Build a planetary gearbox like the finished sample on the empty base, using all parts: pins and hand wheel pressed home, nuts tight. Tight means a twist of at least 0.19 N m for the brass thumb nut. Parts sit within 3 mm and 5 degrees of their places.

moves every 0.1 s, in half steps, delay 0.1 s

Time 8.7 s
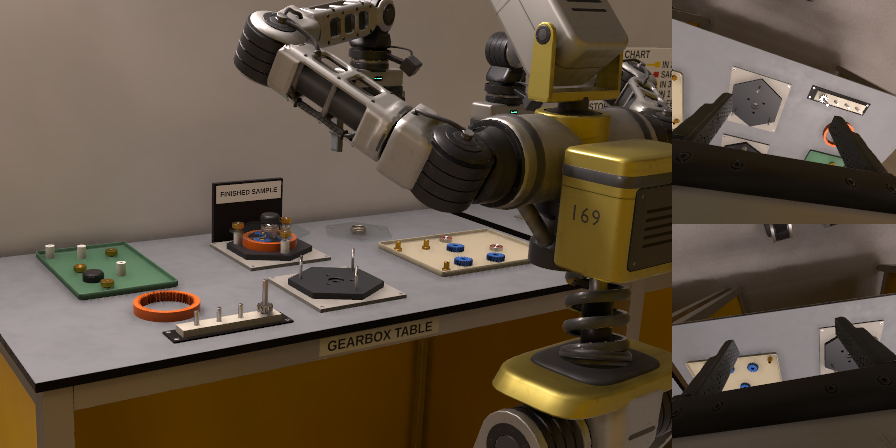C514 R572573648500600500420500440110e635535679 L512560632500600500420500441110e475517571

hold
R500506500 L500506500
R500520500e500518500 L500520500e500518500
R500536500e500536500 L500536500e500536500
R500544500e500544500 L500544500e500544500
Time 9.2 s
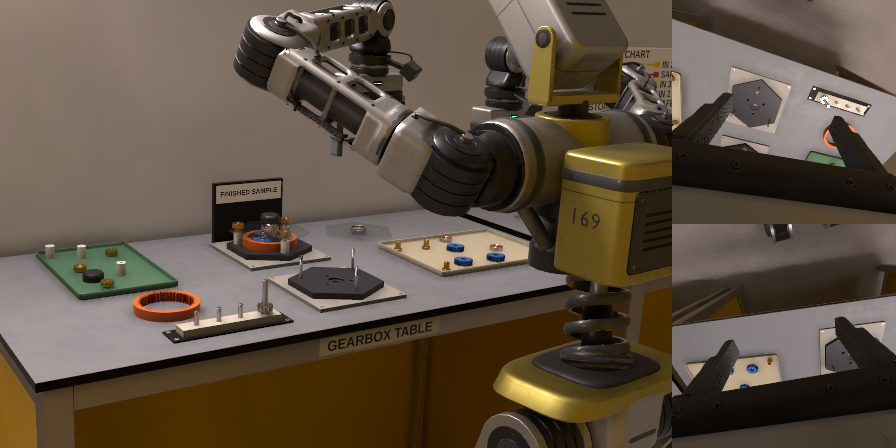C514 R572578648500600500420500440110e635539679 L512564632500600500420500441110e475521571

R500540500e500540500 L500538500e500542500
R500528500e500532500 L500528500e502532501
R500512500 L500512500
hold
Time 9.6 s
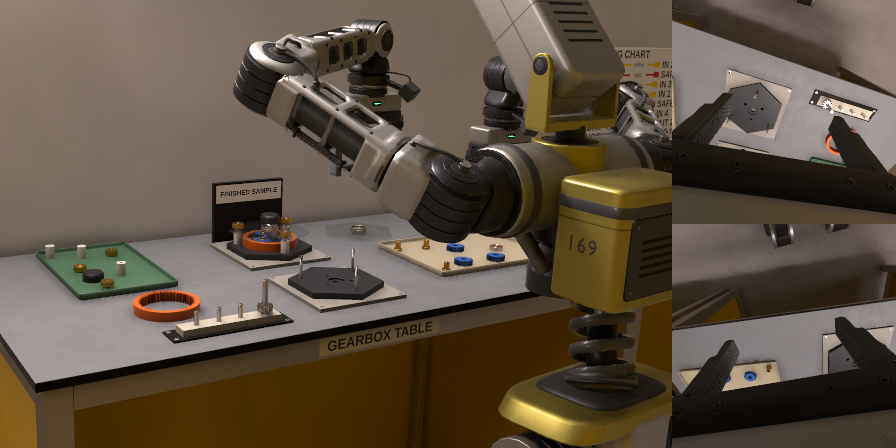C514 R572584648500600500420500440110e635545679 L512570632500600500420500440110e475527571

hold
hold
hold
R505504515500506500460 L489508485500500500460
R511508528500514500460 L477516470500500500460
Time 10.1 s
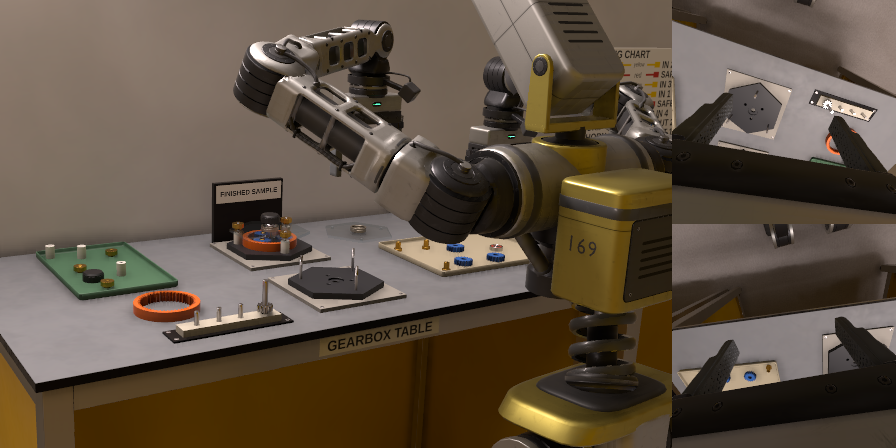C514 R572584648500600500420500440110e635545679 L512570632500600500420500441110e475527571

R513512539500522500460 L465522457500500500460
R516514549500526500468 L460526448500500500473
R520516559500530500500 L452530436
R522518564500534500500 L446534428
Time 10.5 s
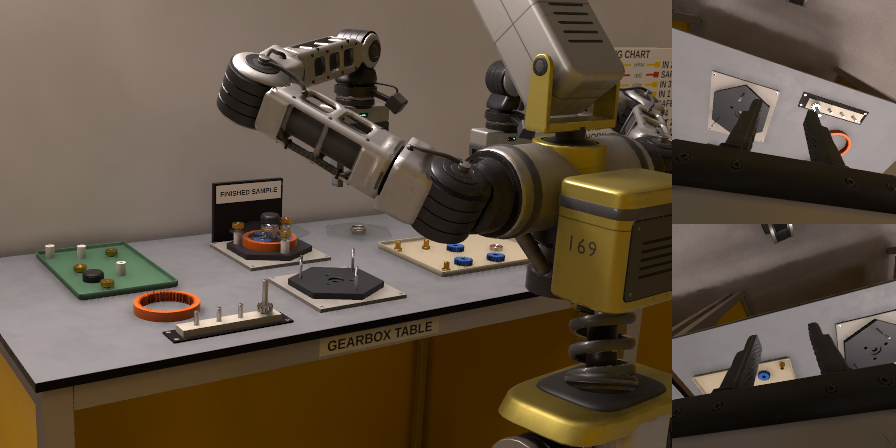C514 R575587657500600500411500455045e643549678 L505576621500600500420500441045e468533557

R524518567501536498500 L443536425
R523518569501536498500 L443536425e481534409
R523520569502536501500 L443536425e489534406
R524520567502536501500 L443536425
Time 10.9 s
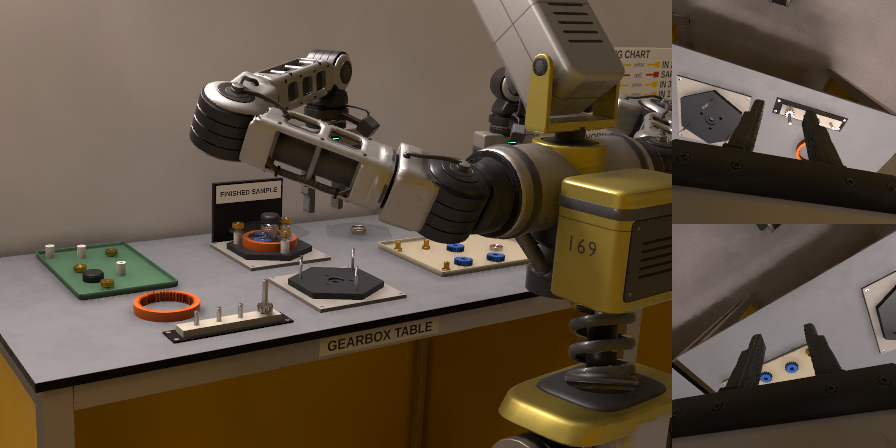C514 R580591672500600499402500481045e651553676 L492583605500600500420500441045e463541537

R524518567500536500500 L443536425
R523518569500534500500 L443536427
R525520569502534501500 L449532433
R524520567503534499500 L456526442
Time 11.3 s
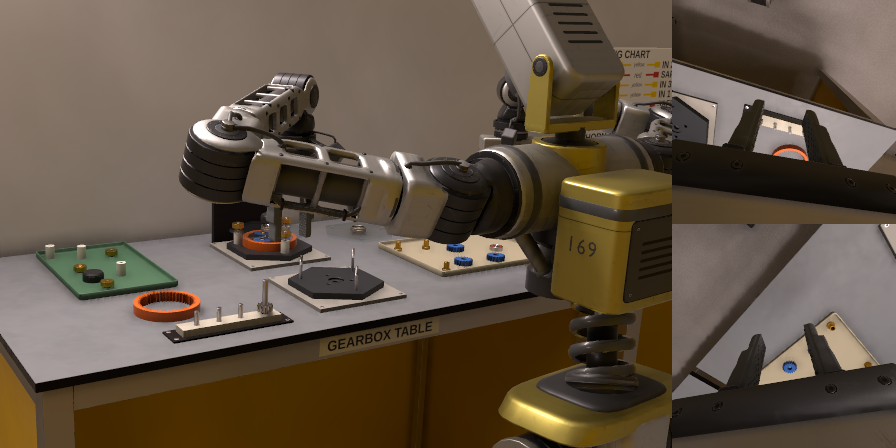C514 R585595687500600499400500507045e655555675 L480591589500600501420501441045e465551517

R521518562501532498500 L464522454
R516514553500528500500e503500499 L473518464
R514512542502524501500e503498499 L484510479
R511508532502518501500e503500499
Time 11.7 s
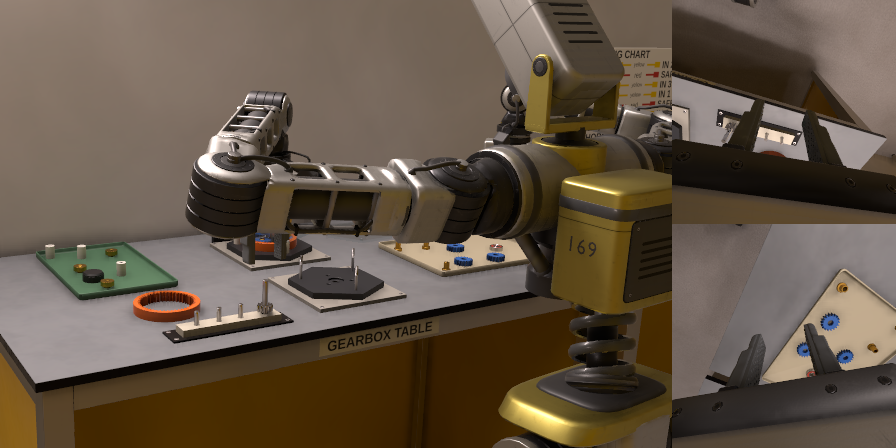C514 R589598700500600499404500530045e656556675 L474596579500600500420500441045e468555508

R505506519
R502502507500502500500
hold
hold
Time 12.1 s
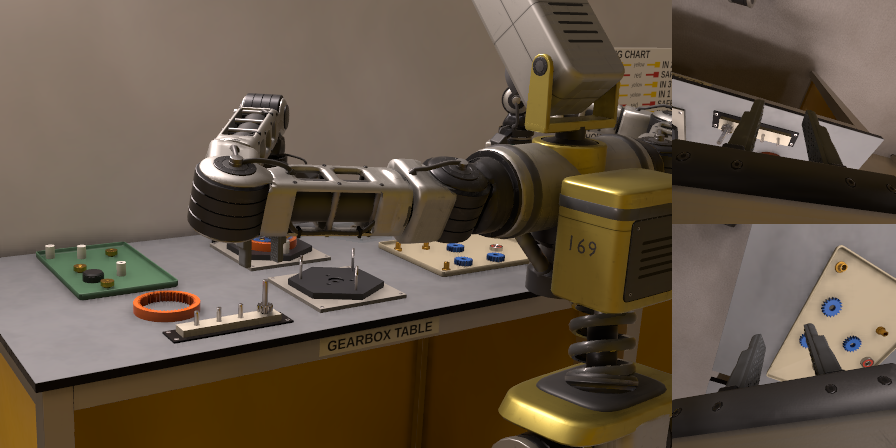C514 R590599703500600500406500535045e656556675 L473596579500600500420500441045e468555509

R502508516
R503518536503500499495
R506530558505498498500
R508538574505498498500
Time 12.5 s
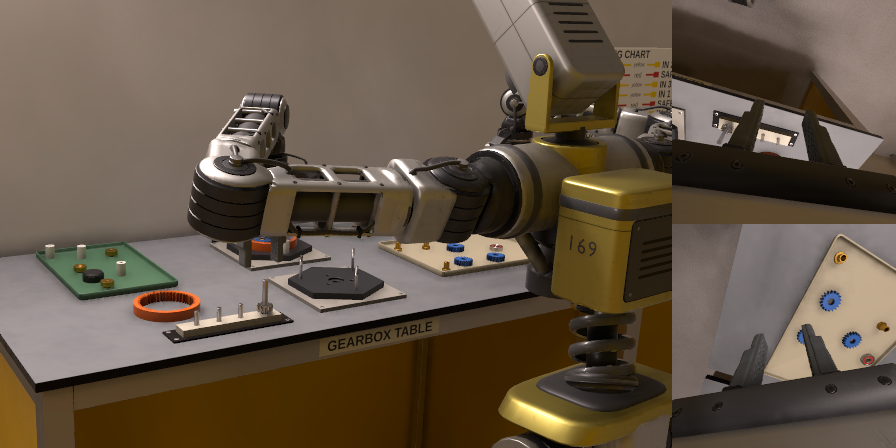C514 R591603710501600501406500535040e654557676 L473596579500600500420500441045e468555509

R509544583505498498500
R508546586505498498500
R509546587507498498500
R510548585507498498500
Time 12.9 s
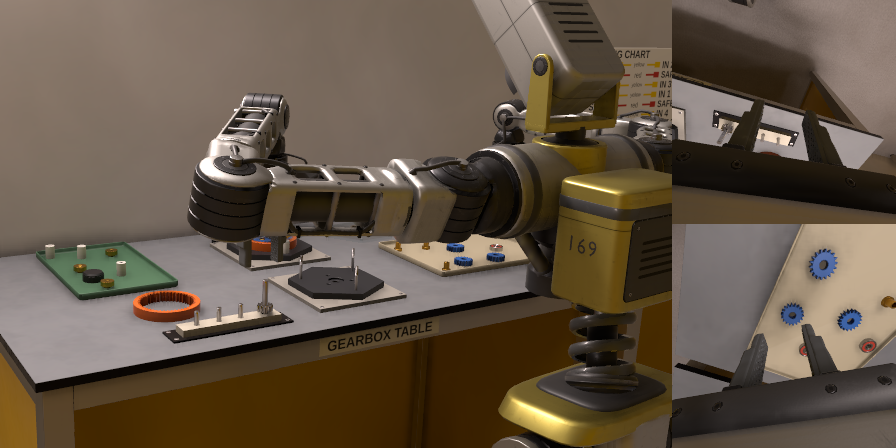C514 R592613728502600505406500534040e646560678 L473596579500600500420500441045e468555509

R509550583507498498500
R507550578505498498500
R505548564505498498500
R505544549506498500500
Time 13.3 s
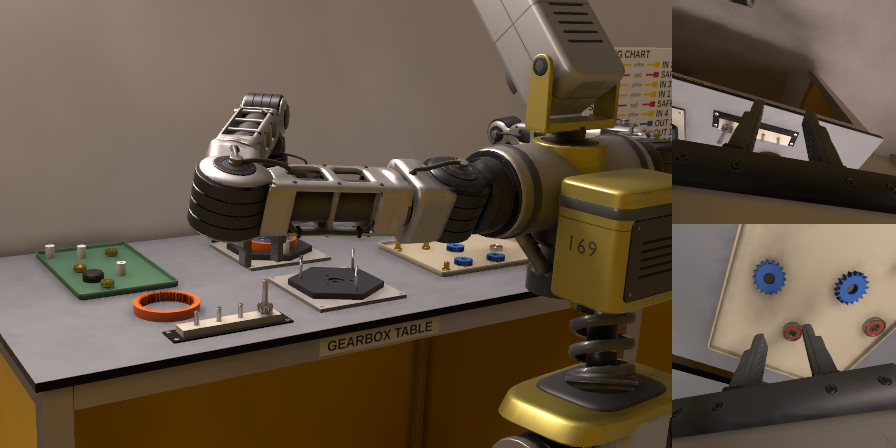C514 R594623744504600508405501532040e633564681 L473596579500600500420500441045e468555509

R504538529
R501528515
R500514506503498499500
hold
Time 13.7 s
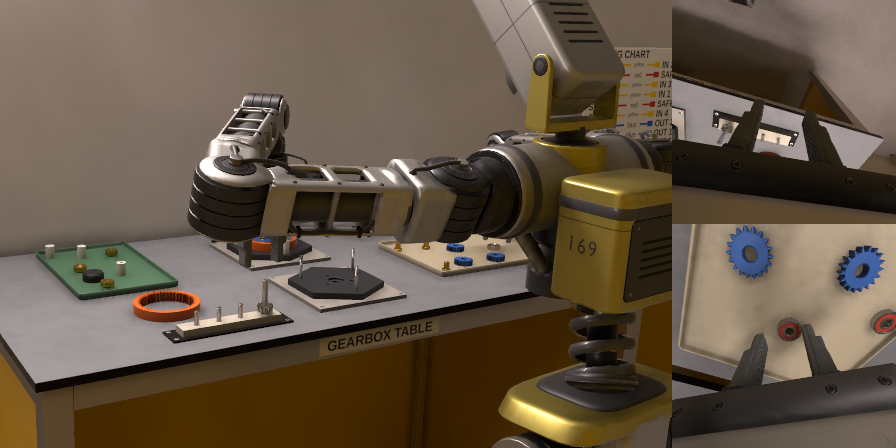C514 R594629749503599510405500531040e629567681 L473596579500600500420500441045e468555509

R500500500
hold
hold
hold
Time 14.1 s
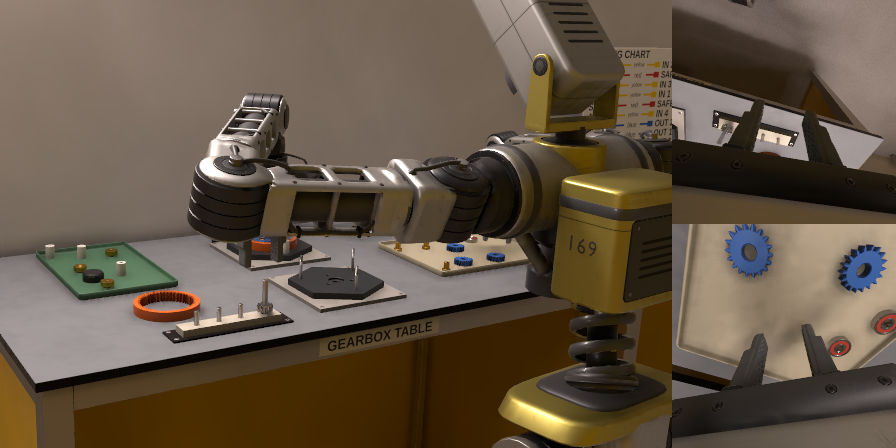C514 R595629749504599510405500531040e629567681 L473596579500600500420500441045e468555509

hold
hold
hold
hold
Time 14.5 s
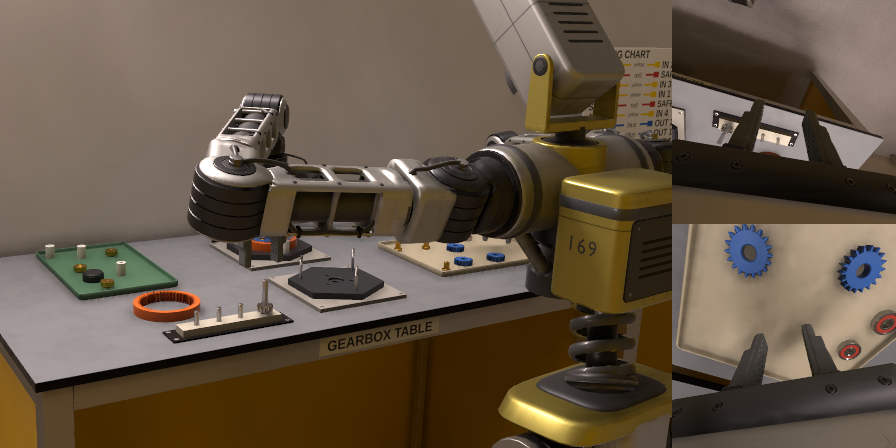C514 R594629749504599510405500531040e629567681 L473596579500600500420500441045e468555509

R500480489497506501500
R497460473497510501500
R494446444495516502500
R491444417495520502500
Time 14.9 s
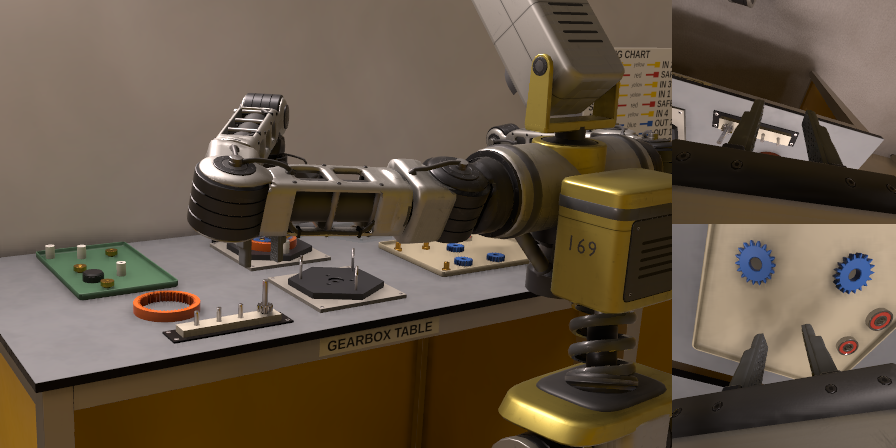C514 R594622742503600508407500538040e636564681 L473596579500600500420500441045e468555509

R491446407495520502500
R490454404492520503500e558478484 Le500502500
R490460404492520503500
R490462404492520503500
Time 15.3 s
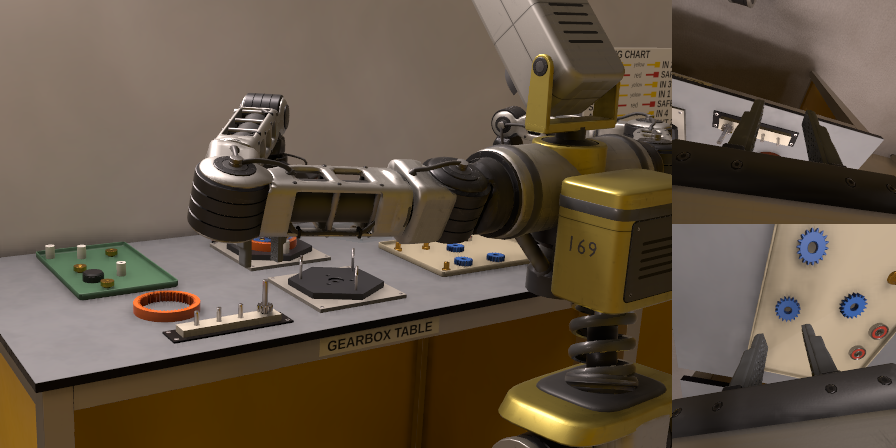C514 R592612722502600504414500551040e649559677 L473596579500600500420500441045e468555509

R491464411492520503500
R491468422495516502500
R492476441495512502500
R495484462495508502500
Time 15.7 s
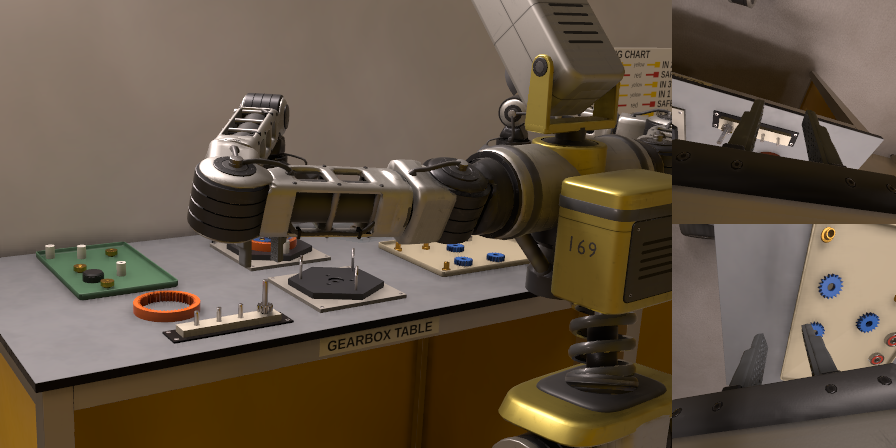C514 R590605706500600501421500561040e655558675 L473596579500600500420500441045e468555509

R497492480497504501500
hold
hold
hold
B503500505
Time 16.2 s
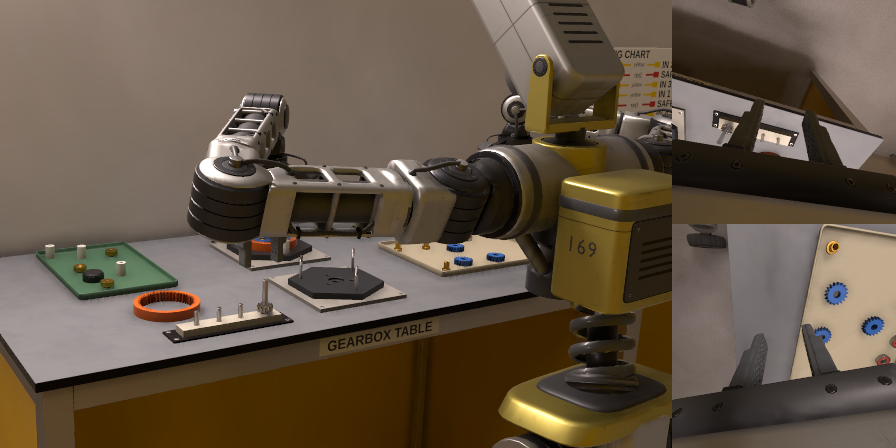C514 R590604703500600500422500563040e656558674 L473596579500600500420500441045e468555509

B511500519
R497502501 B522501537
R495502502 L497502501 B529501549
B530501550
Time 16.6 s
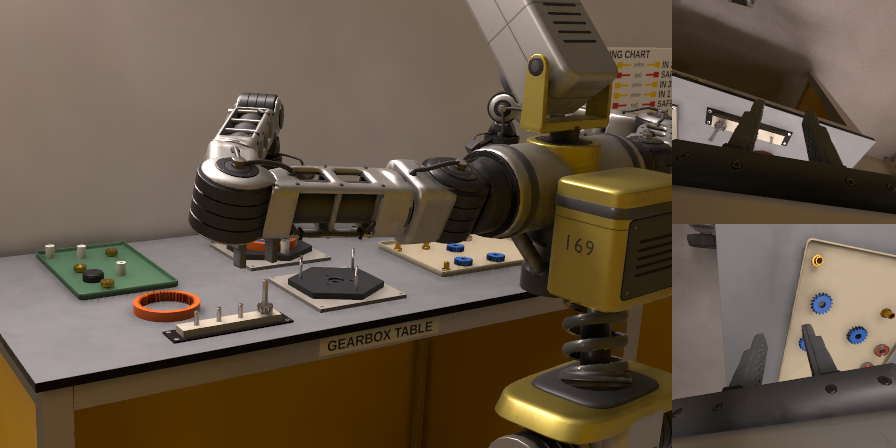C514 R576604708500600500417500557040e640558687 L469595575500600500424500435045e469555504

R498500499 L501500498 B525501542
B515501525
R503498499 B508500508
R506498500 L502498501 B511500499
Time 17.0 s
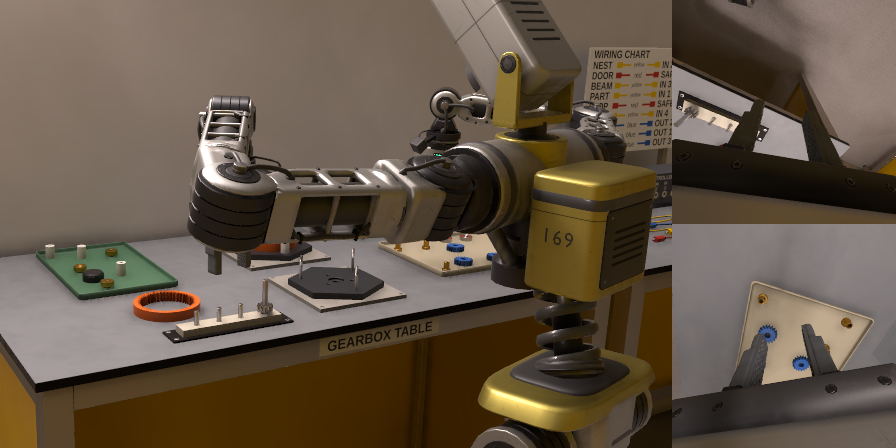C514 R554604713500600500412500548040e624558697 L462596570500600500432500427045e470555500

R504500501 B518500498
B518500500
hold
hold
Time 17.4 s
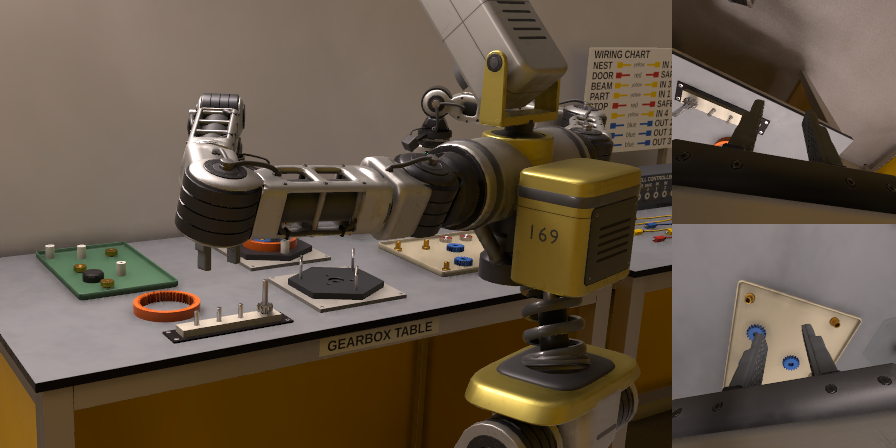C514 R550604718500600500412500548040e620558701 L457596575500600500431500427045e465555505

hold
hold
hold
hold
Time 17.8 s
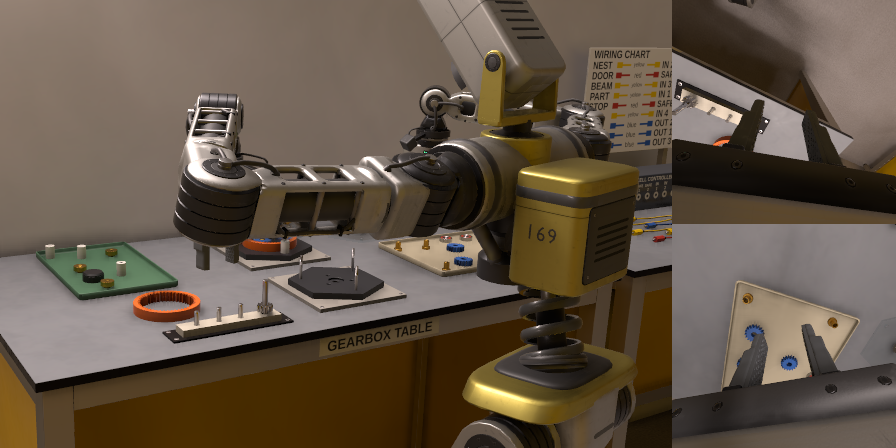C514 R551604717500600500412500548040e621558701 L458596575500600500431500427045e465555504

R513506518
R524516539
R538526564
R546530580
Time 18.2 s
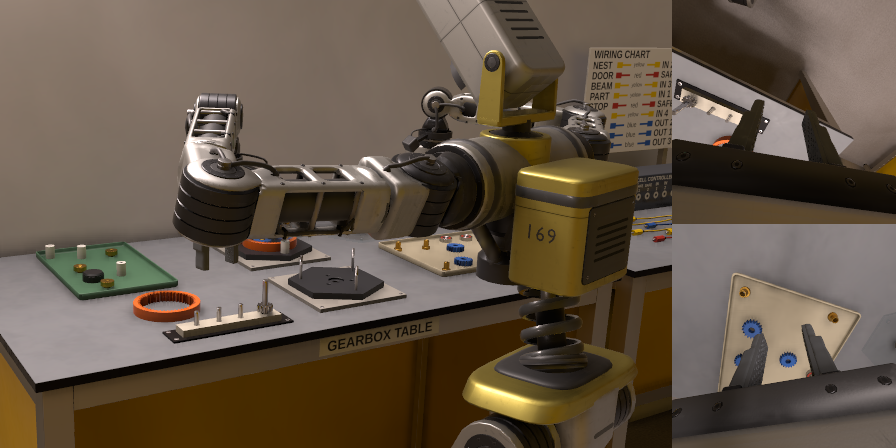C514 R553606721500600500412500548040e622558700 L458596575500600500431500427045e465555504

R554532589
R555534590
R554536589
R552536588
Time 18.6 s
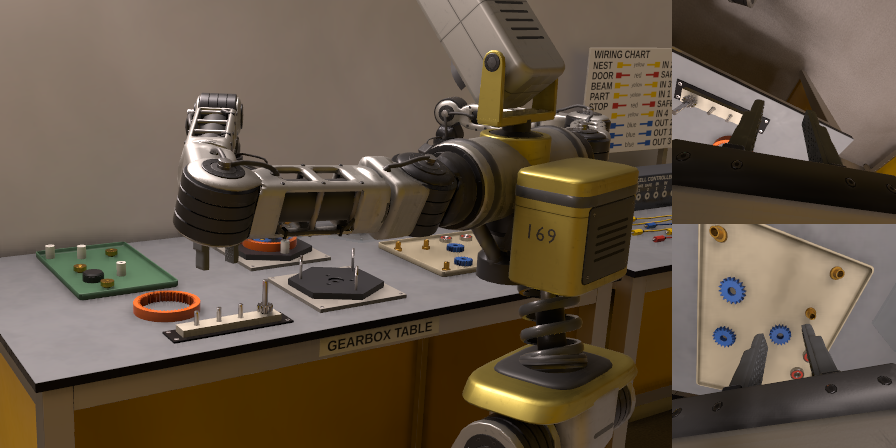C514 R564612739500600499412500548040e624560700 L458596575500600500431500427045e465555504

R552538588
R551542586
R543544572
R532542557
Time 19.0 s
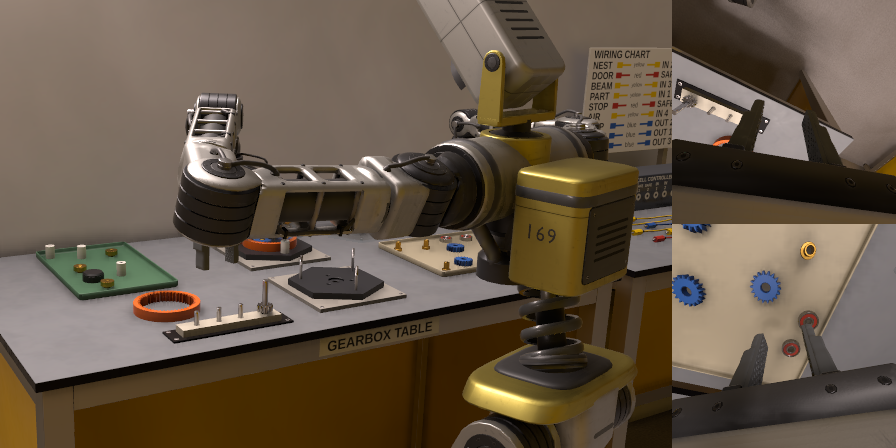C514 R575621758500600499412500548040e619563701 L458596575500600500431500427045e465555504

R520536538
R509530521
R502518507
R499506502
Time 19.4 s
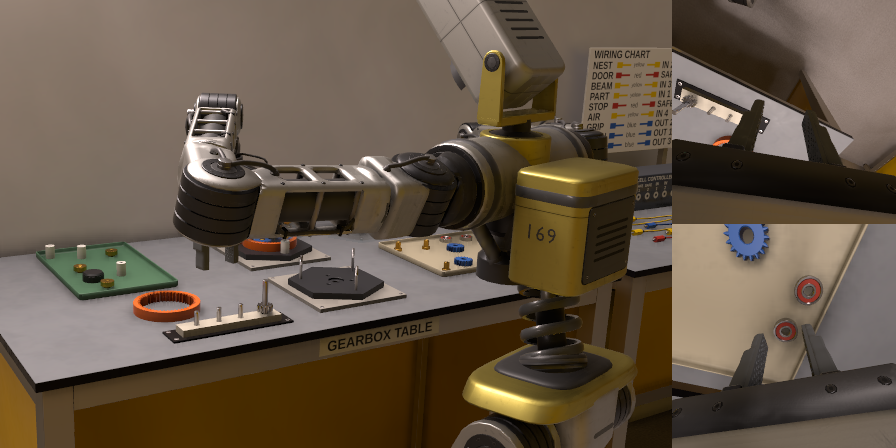C514 R580630767500600499412500548040e610567702 L458596575500600500431500427045e465555504

hold
hold
R497506501
R497510501501500498500
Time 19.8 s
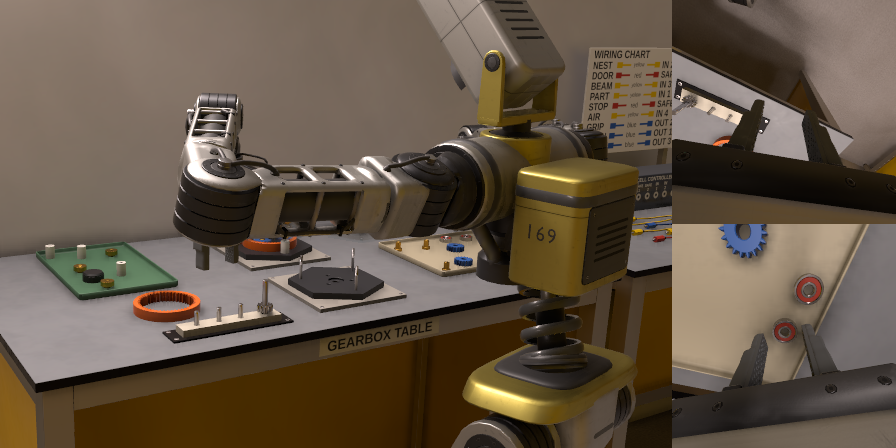C514 R580630768500600500412500548040e610567702 L458596575500600500431500427045e465555504

R498516499
R500516500
R500510500
hold
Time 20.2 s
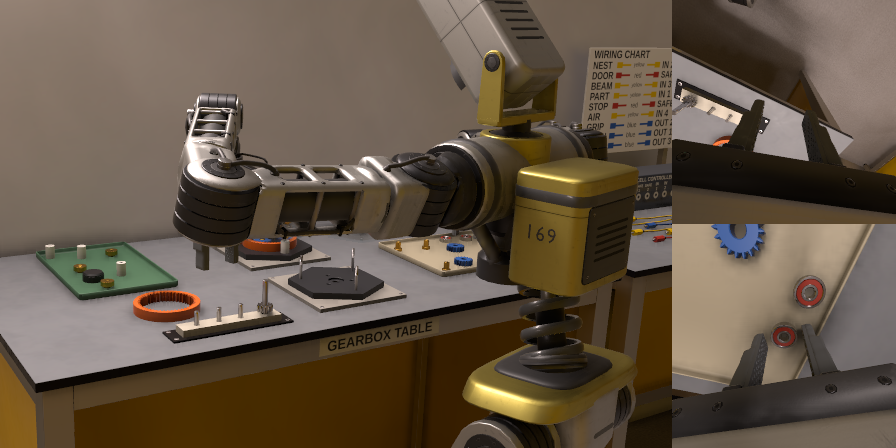C514 R580633768501600500412500548040e609568702 L458596575500600500431500427045e465555504

hold
R500500500500500500460
hold
hold
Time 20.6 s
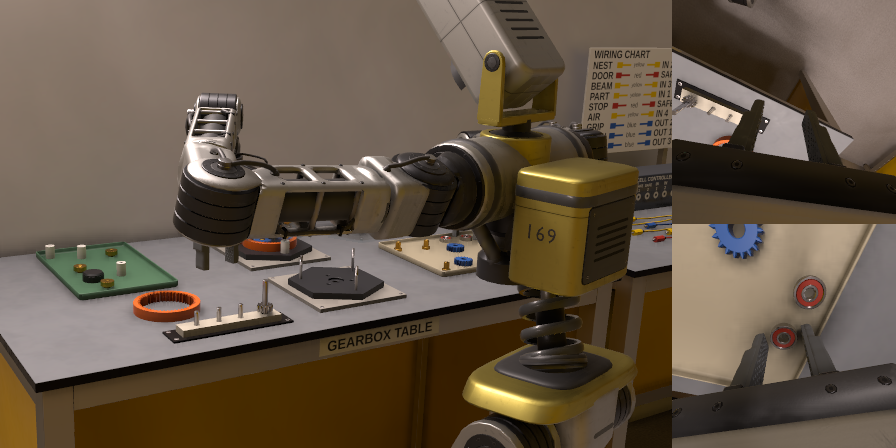C514 R580633768500600500412500548029e609568702 L458596575500600500431500427045e465555504

hold
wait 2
R500484500
R497468497
R484454481
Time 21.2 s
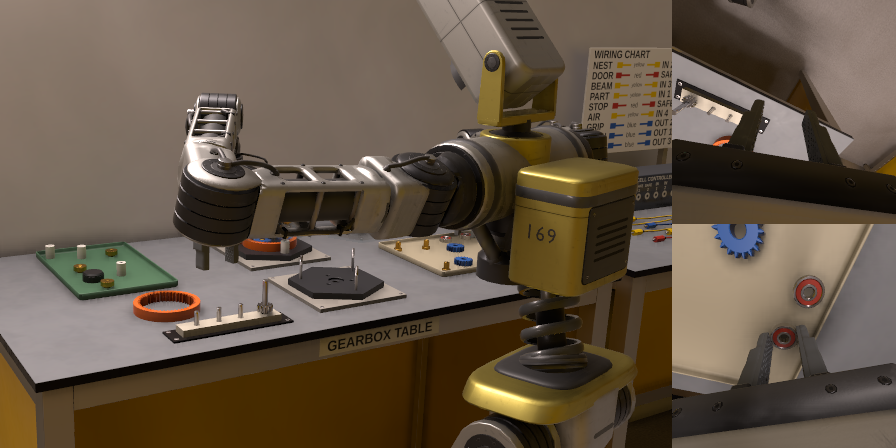C514 R580630767501600500412500548029e610567702 L458596575500600500431500427045e465555504

R468452460
R451458438e541478492
R439468423e535480492
R433476417
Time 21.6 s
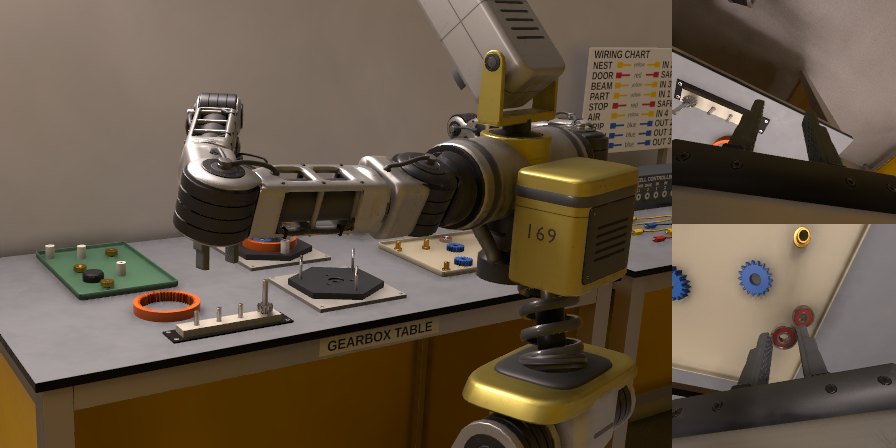C514 R570621755501600501412500548029e618562701 L458596575500600500431500427045e465555504

R432482416
R432484416
R432484416
R431484418
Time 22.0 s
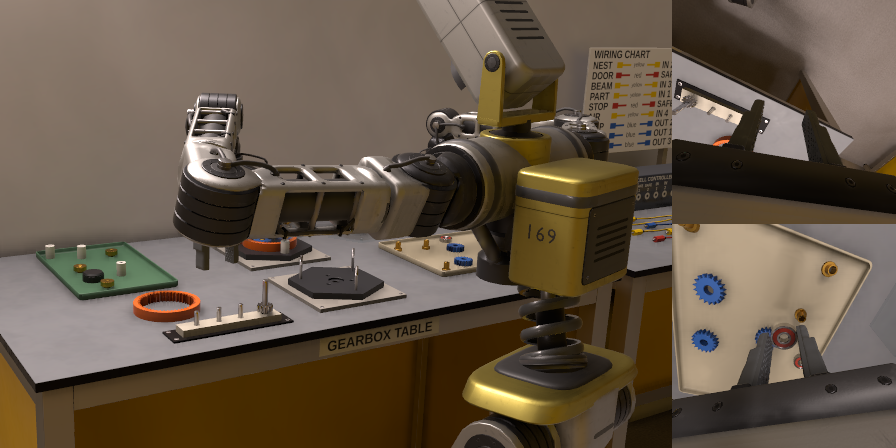C514 R556617737501600501412500548029e618562701 L458596575500600500431500427045e465555504

R432486416
R432486416
R432486416e460492508
R432486416e451490505
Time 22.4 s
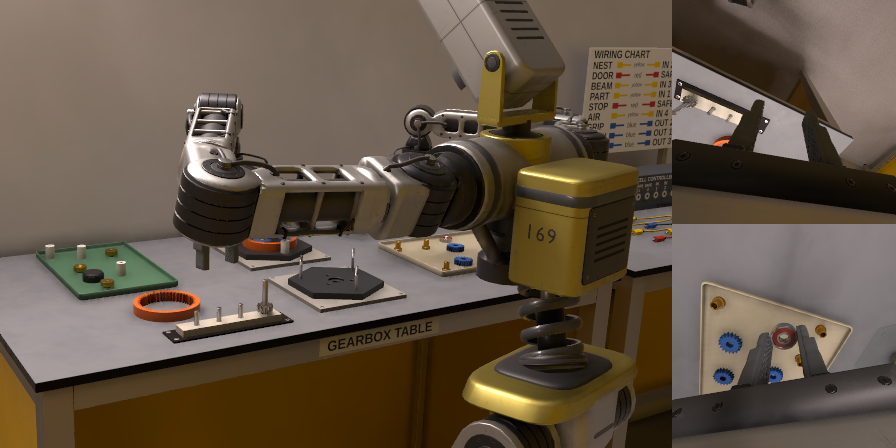C514 R541614719501600500412500548029e611561703 L458596575500600500431500427045e465555504

R432486416e447492505
R433486417e441496503
R433484417e434492500
R432486416
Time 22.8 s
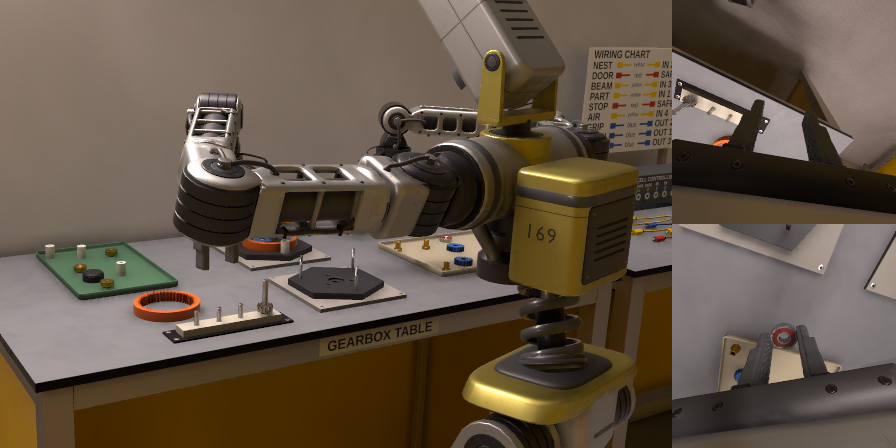C514 R527611700501600500412501548029e598559703 L458596575500600500431500427045e465555504

R432486416
R433494417
R433506418
R437528424
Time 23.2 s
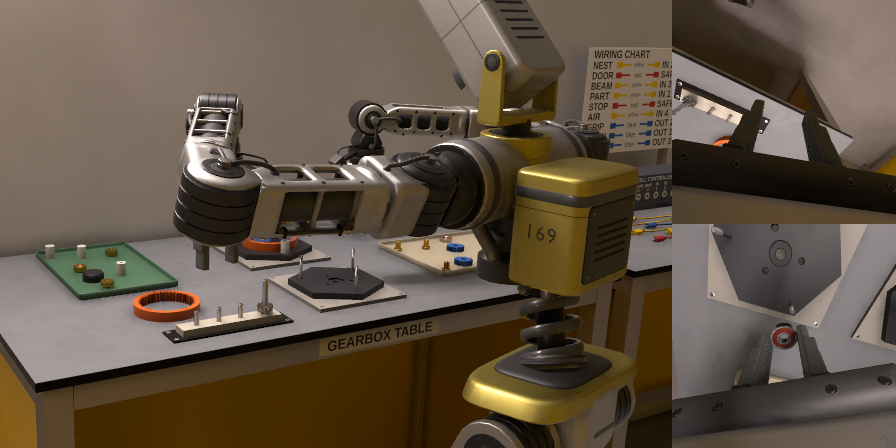C514 R512610682501600500412501548029e582559700 L458596575500600500431500427045e465555504

R445548432
R462562453
R478564472
R490554488
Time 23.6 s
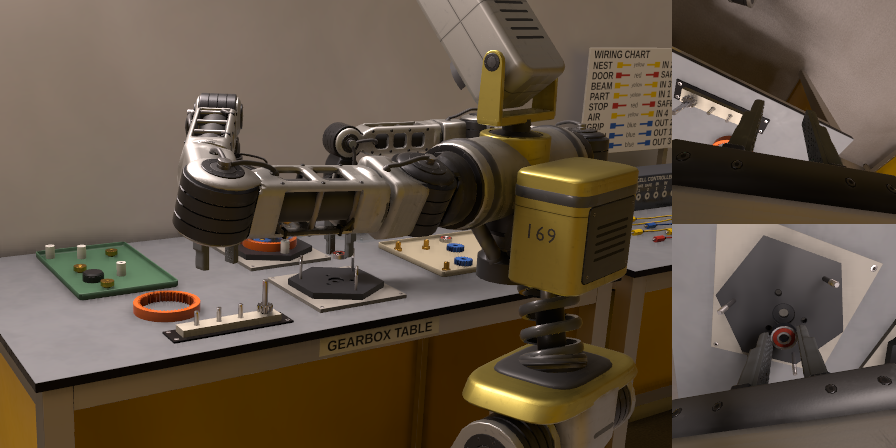C514 R504622671501600500412501548029e571564696 L458596575500600500431500427045e465555504

R497538497
R500520500
R500510500
hold
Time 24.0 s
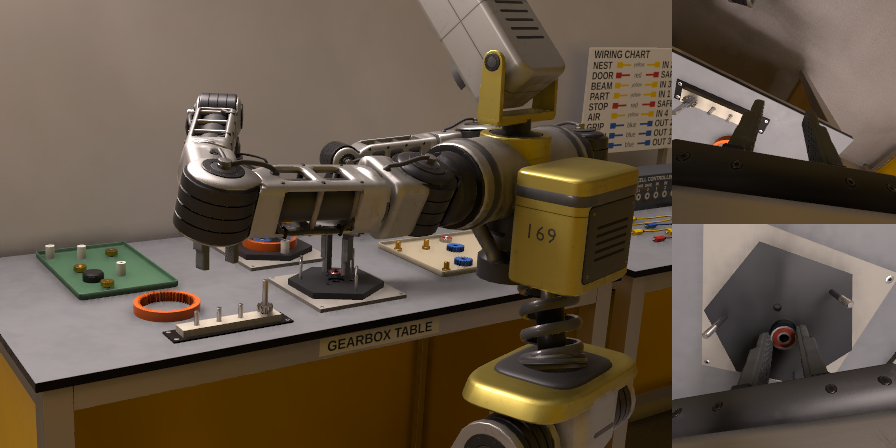C514 R503627671501600500412501548029e570567696 L458596575500600500431500427045e465555504

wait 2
R502502501
R502506501
R502508501
R500508500
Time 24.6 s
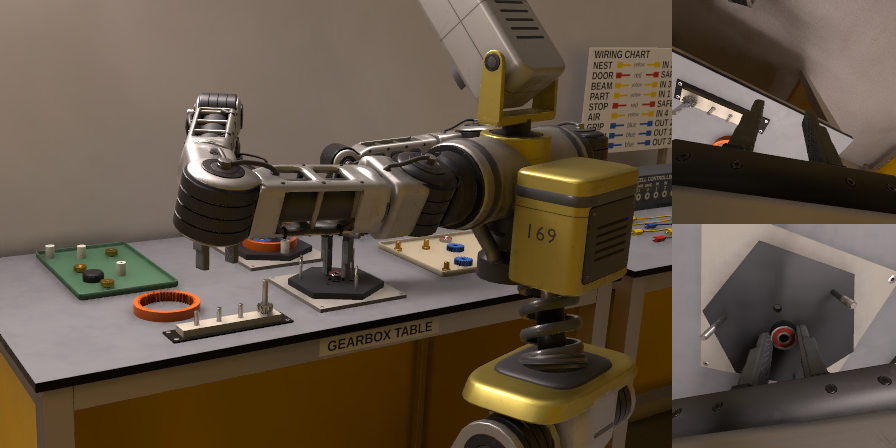C514 R504629671501600500412501548029e570568696 L458596575500600500431500427045e465555504

R500508500502506501500
R500508500502512501500
R500504500500502500500
R500502500500490500500
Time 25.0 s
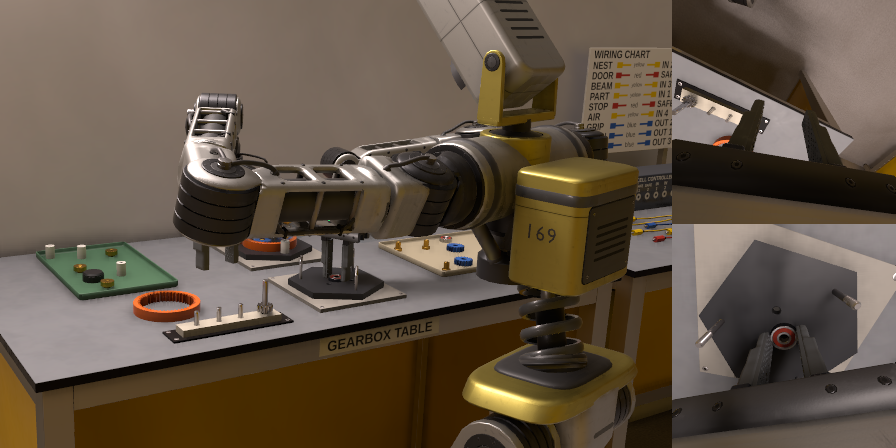C514 R504630671500600501415500552029e570568696 L458596575500600500431500427045e465555504

hold
R500500500500496500500
hold
hold
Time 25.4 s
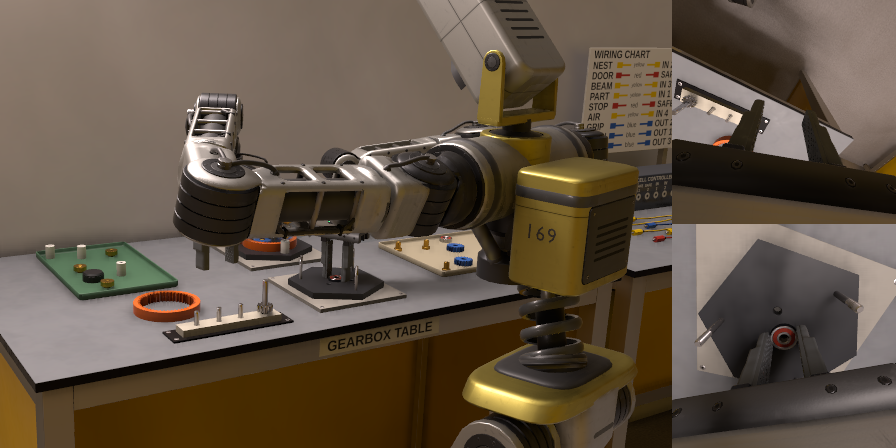C514 R504630671500600501412500547029e570568696 L458596575500600500431500427045e465555504

R499500502500500500511
hold
hold
hold
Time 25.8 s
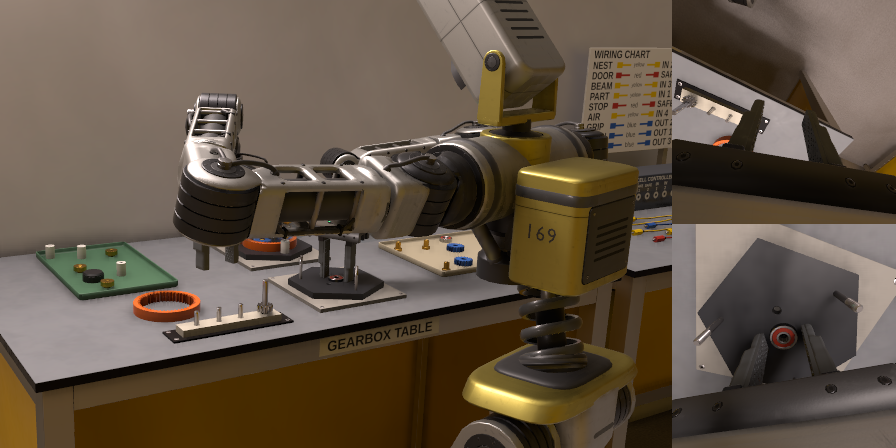C514 R503630671501600500412500547040e570568696 L458596575500600500431500427045e465555504

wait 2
R500482500 L500510517
R504460501 L496520537500502500473
R517442506 L494534560500504500500
R534436511 L494544577500506500500
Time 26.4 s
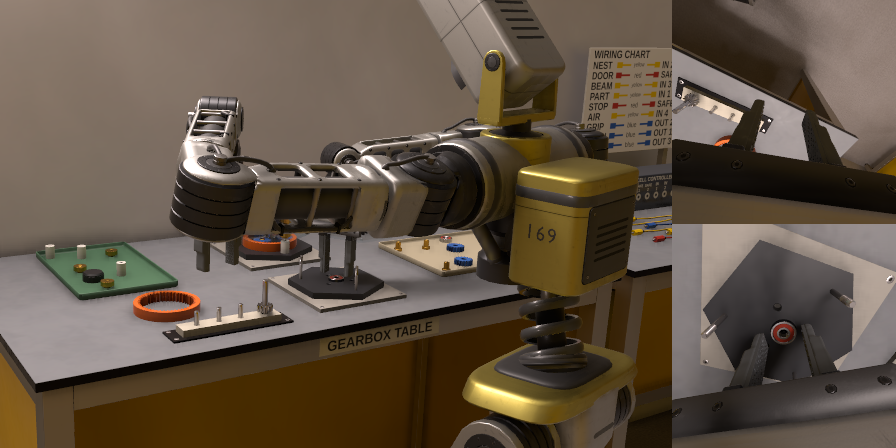C514 R504625671500600501412500547040e572565697 L457599580500600500431500428022e461554510

R556440521e555464523 L495548586500506500500
R575450529 L494550588500506500500
R587458531 L493552585
R590466533 L494554581502504501500
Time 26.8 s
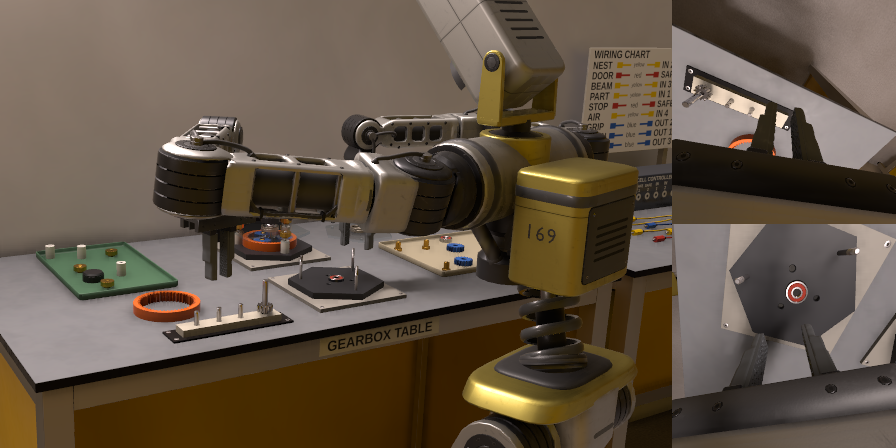C514 R515613675500600501412500547040e582560701 L456608596500600499428500431018e455553524

R590470534 L496554567502506501500
R592474533 L495550552e491508550
R592474533 L497540531502502501500
R592476533 L498530516502502501500
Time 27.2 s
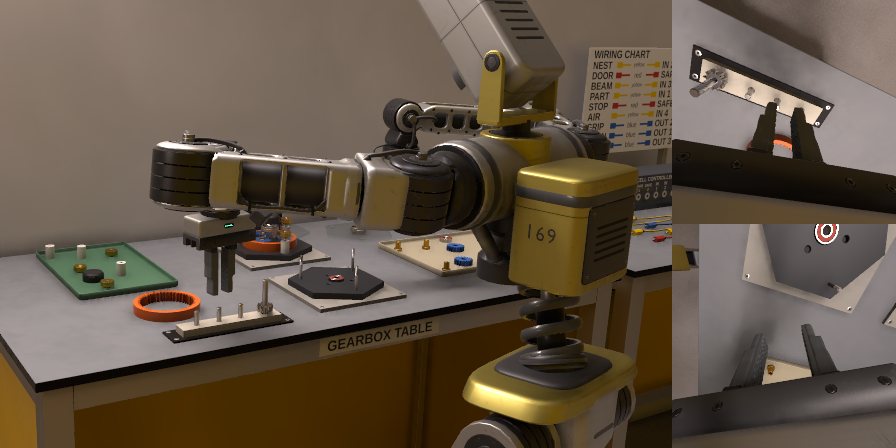C514 R537606683500600501412500547040e609557703 L454620611500600500426500433018e451555541

R591476535
R591476535498500499500 L500506500
R591474535 L500500500
R587476531
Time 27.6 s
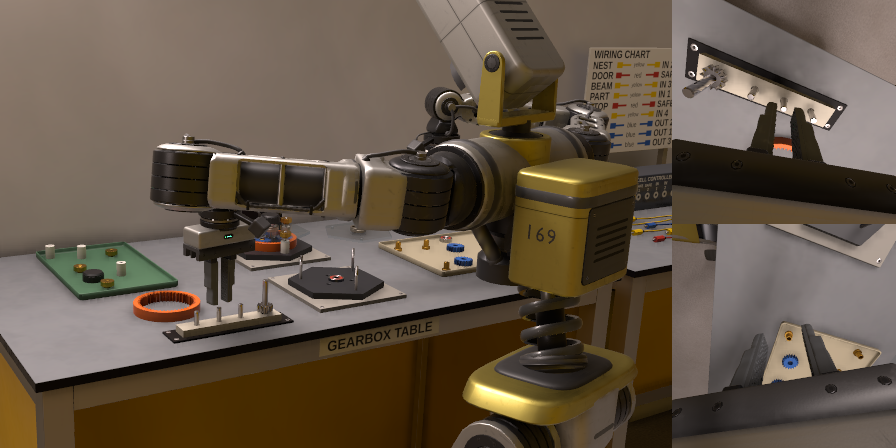C514 R557601691500600500412500547040e630558697 L454623612500600500425500434018e451556541

R575480527
R564484522
R547488518
R530492511
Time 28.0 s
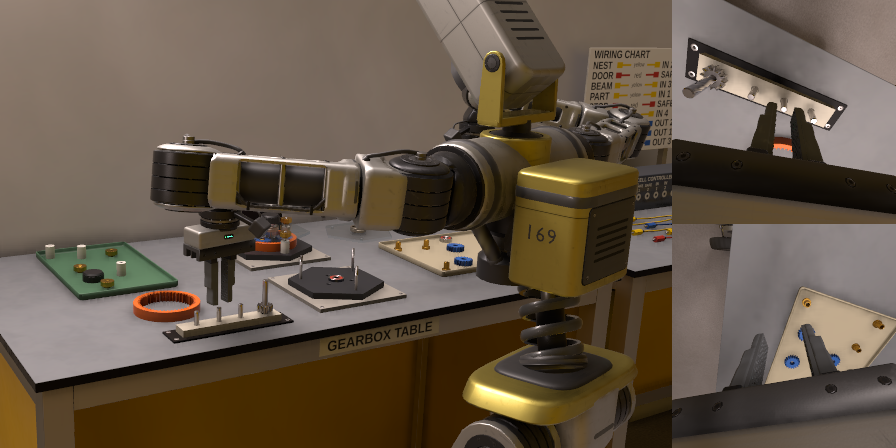C514 R572596697500600500412500547040e643558691 L454623613500600500425500434018e451556541

R515496506
hold
hold
hold
